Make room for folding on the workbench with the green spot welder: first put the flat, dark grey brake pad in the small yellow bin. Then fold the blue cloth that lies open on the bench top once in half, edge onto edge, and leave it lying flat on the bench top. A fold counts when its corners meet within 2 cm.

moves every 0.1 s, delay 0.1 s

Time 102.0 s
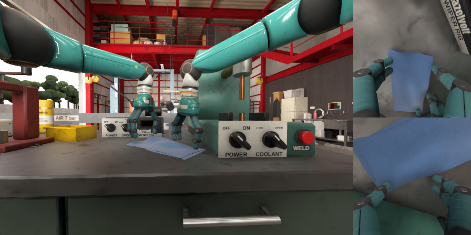C501 R509523354493599509444489582085t500448645i512550647m488550647e573448307 L468515367499600499558501581082t500551645i512452647m488451647e427464306

hold
hold
hold
L500504499498500501500
L500511497496500502500
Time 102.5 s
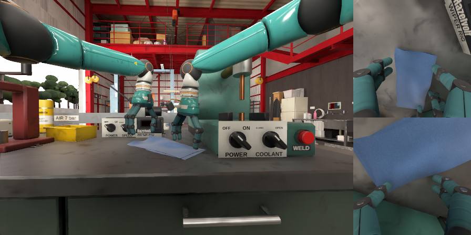C501 R509523354493599509444489582085t500448645i512550647m488550647e573448307 L467514365497600497557504582083t500550645i512451647m488450647e428464306

L501516495495500503500
L502516496496500503500
L502514498497500502500
L502513500
L502512501
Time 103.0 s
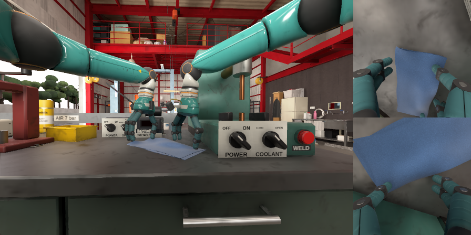C501 R509523354493599509444489582085t500448645i512550647m488550647e573448307 L468522363493599489557513581083t500550645i512451647m488450647e431468307

L501509502
R500504501
L500507500t500503501
L500506500t500504501
L500505500t500505501
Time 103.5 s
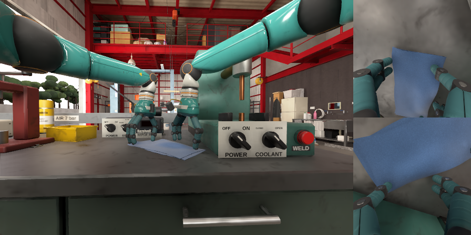C501 R509523354493599509444489582085t500448645i512550647m488550647e573448308 L469523364494599491557511582080t500548645i512451647m488450647e431468307

hold
L500504500t500505501
hold
Lt500505500
hold
hold
Rt500500501 L500504500
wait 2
R500498501 L500496500
R499490500 L500487500t500502500
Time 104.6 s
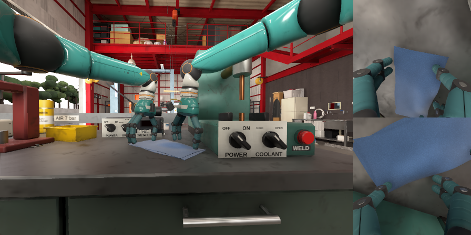C501 R508523354493599509444489582085t500448646i512550647m488550647e573448307 L469522364494599490557512582085t500553646i512451647m488450647e432467307

R499480499 L499478499t500500499
R499474495t500496499i500505500m500505500 L497473495t500503500i500494500m500495500
R498473489500500499500t500487499i500513500m500513500 L493471487501498500500t500511500i500486500m500487500
R497474483498500499500t500480499i500519500m500521500e500482493 L490472480502497499500t500519500i500480500m500480500
R497473476497500498500t500483500i500516500m500514500 L487471474502497498500t500516500i500484500
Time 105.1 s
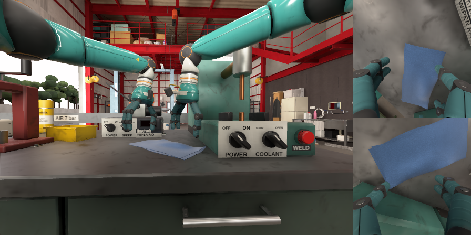C501 R507510349494599509444489582108t500437646i512562647m488562647e574441304 L466508358494599492555510583108t500564646i512439647m488438647e424460305

R498472470497500497500i500511500m500512500e501490496 L485470470503496498500t500509500i500488499m500488499e461481485
R498472468497501498500t500496501i500506500m500505500e503482491 L484471468503496498500t500505500e463477481
R498474469496501498500t500497500e501477488 L484472468502496498500i500497500e467480481
R497475471497500498500 L485473470501496498500
R498479474497500498500 L487477474501497499500
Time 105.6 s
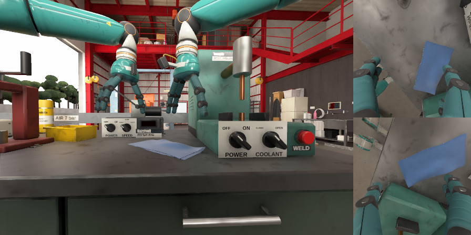C501 R506495332498600503444496583126t500425646i512574647m488574647e575431299 L458492342498600497549503587126t500575646i512426647m488426646e405450295

R499484481497500498500 L491482481501498499500
R499489488 L494488487501498499500
R499495494 L496494494
hold
hold
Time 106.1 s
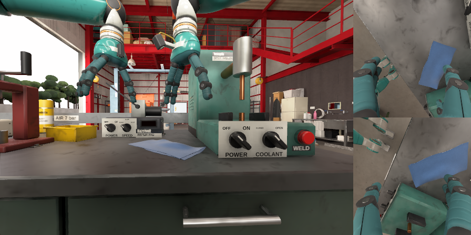C501 R506489326500600501444499583126t500425646i512574647m488574647e576428297 L455486335499600499546501589126t500575646i512426647m488426646e399448290

hold
R500500500
hold
hold
hold
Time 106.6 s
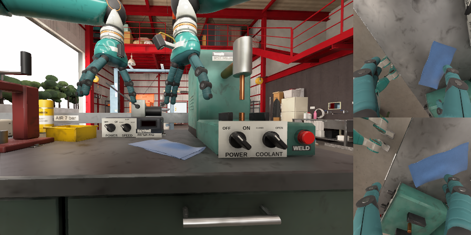C501 R506489326500600501444499583126t500425646i512574647m488574647e575428297 L455486335499600499546501589126t500575646i512426647m488426646e399448290

hold
hold
hold
hold
hold
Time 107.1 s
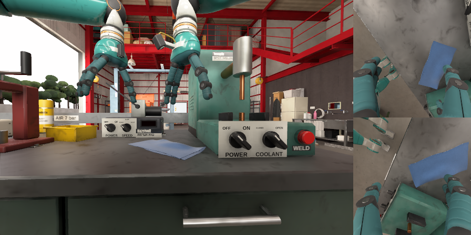C501 R506489326500600501444499583126t500425646i512574647m488574647e575428297 L455486335499600499546501589126t500575646i512426647m488426646e399448290

done
